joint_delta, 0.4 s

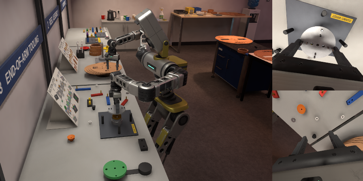R joints 55 128 -60 128 -73 78 -46, 200 -470 188, 0 0 -100, 76 -65 0, 70. L joints 91 24 -93 109 -90 87 69, 378 40 128, 0 0 -100, 27 96 0, 103. Torso joints 392. Base. Camera 876 1262 877, -42 -80 -43, -89 45 2

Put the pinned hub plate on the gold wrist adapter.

L491500493499488492500490 B500500500
